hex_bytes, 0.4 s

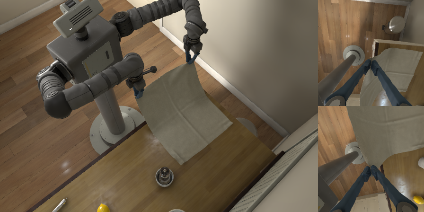R -116 1090 644, 0 100 0, 58 0 -81, 2. L 155 1090 855, 0 100 0, 58 0 -81, 2. Camera 1315, -1 88 47, 100 1 0

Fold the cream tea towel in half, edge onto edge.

800800800800800800FFA800800800800800800FE1
